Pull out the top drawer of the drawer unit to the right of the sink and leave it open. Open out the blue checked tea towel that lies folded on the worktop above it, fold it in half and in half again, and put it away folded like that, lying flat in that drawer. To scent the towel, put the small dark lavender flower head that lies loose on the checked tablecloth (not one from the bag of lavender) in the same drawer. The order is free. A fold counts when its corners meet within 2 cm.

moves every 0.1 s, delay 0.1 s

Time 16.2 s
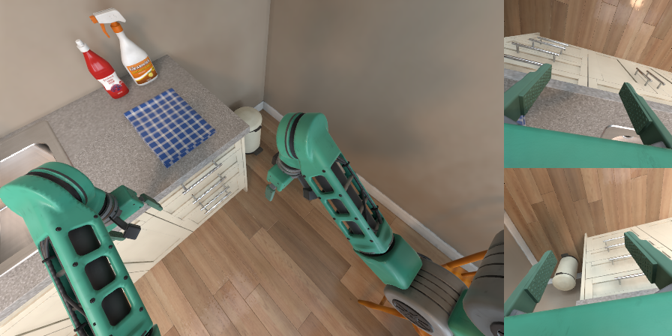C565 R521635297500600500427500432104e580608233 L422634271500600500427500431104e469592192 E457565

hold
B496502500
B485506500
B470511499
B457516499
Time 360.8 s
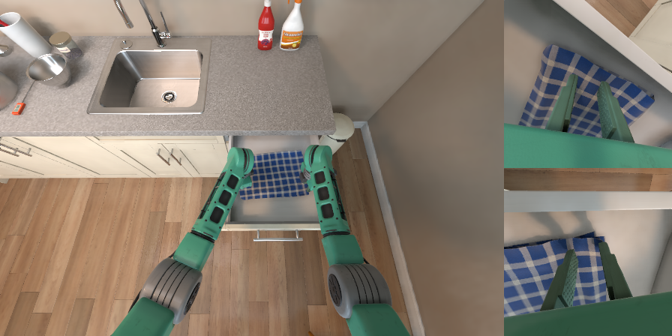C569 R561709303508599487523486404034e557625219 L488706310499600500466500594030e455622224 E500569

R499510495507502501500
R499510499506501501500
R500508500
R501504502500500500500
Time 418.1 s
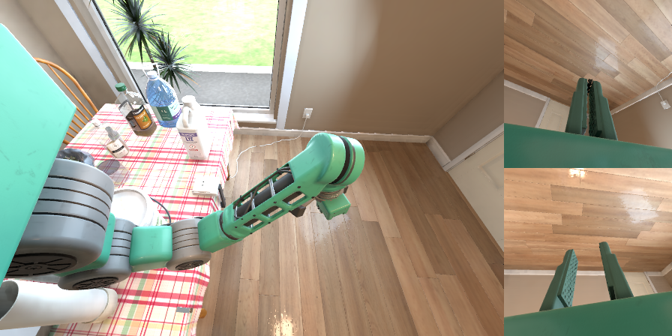C554 R578624197524597511458500591033e493621163 L537624310524597511458500591006e453621275 E565554

E341520
E336521
E339520
E350518
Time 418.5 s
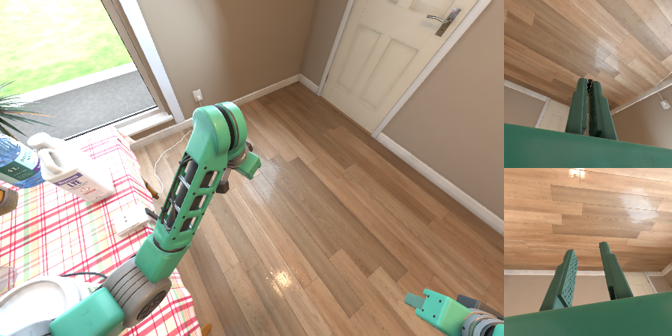C559 R582623256512597523410500544033e537619176 L479623318512597523410500544006e436619238 E526559

E370516
E397513
E429509
hold
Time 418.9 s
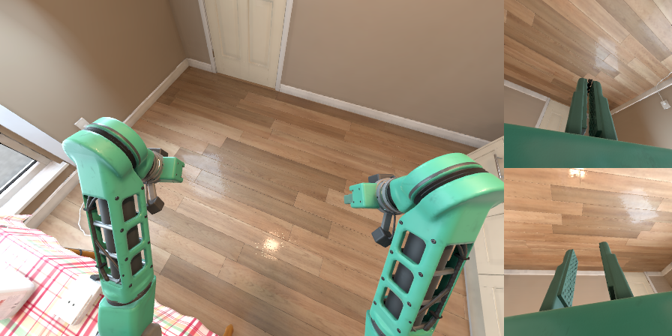C563 R561622293499597526400500497033e559618202 L440622300499597526400500496006e441618208 E498563

hold
hold
hold
hold
hold
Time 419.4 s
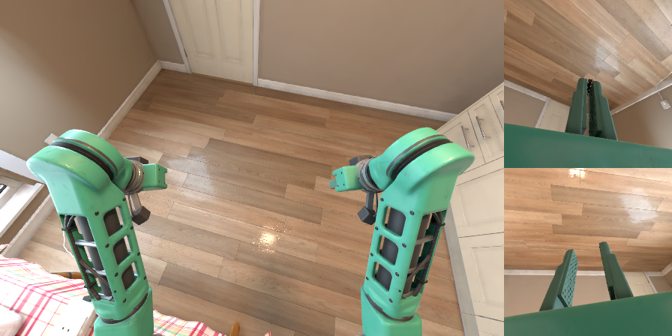C563 R557622297498597526400500491033e561618206 L437622296498597526400500490006e443618205 E494563

hold
B500499499
B500496496
B498492491
B497487484
B495482478
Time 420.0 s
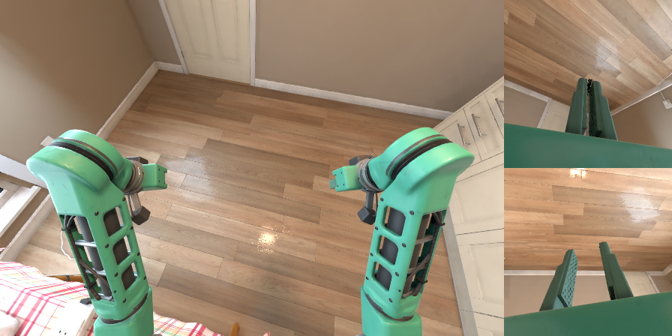C563 R557622297498597526400500491033e561618206 L436622296498597526400500490006e443618205 E494563

B494477473
B493472467
B492467461
B490463456
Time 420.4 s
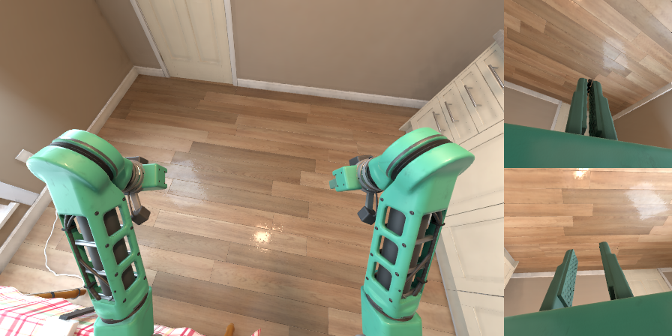C563 R557622297498597526400500491033e561618206 L436622296498597526400500490006e443618205 E494563

B489459452
B487455447
B486451442
B485447437
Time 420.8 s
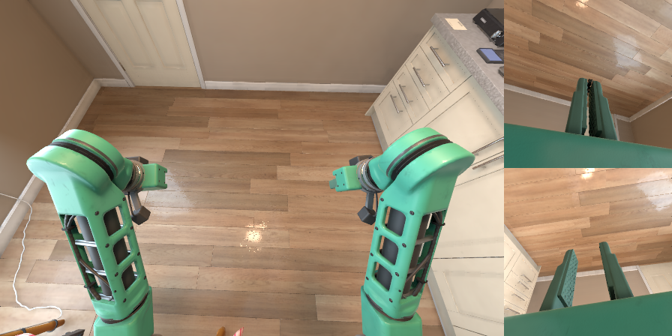C563 R557622297498597526400500491033e561618206 L436622296498597526400500490006e443618205 E494563

B484444433
B483441430
B482439427
B480436424
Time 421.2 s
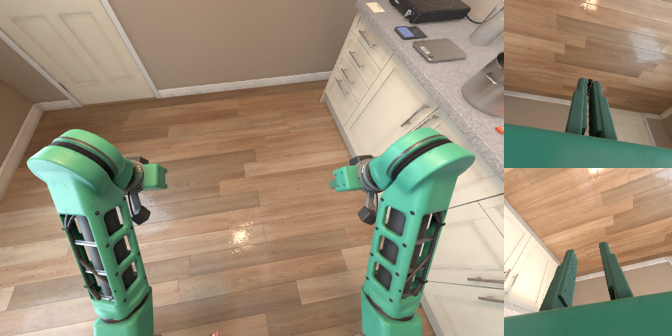C563 R557622297498597526400500490033e561618206 L436622296497597526400500490006e443618205 E494563

B480434421
B479431418
B479430417
B478429414
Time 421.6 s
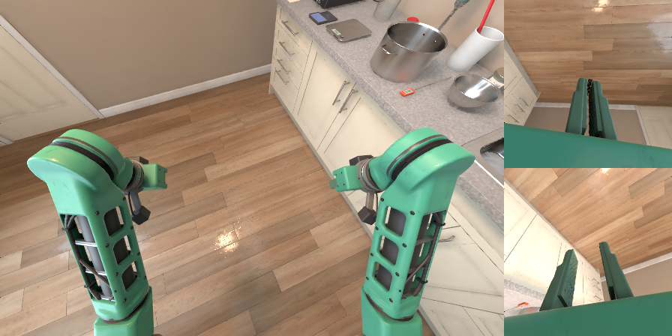C563 R557622297498597526400500490033e561618206 L436622296497597526400500490006e443618205 E494563

B477428413
B477427413
B477427412
B477427412
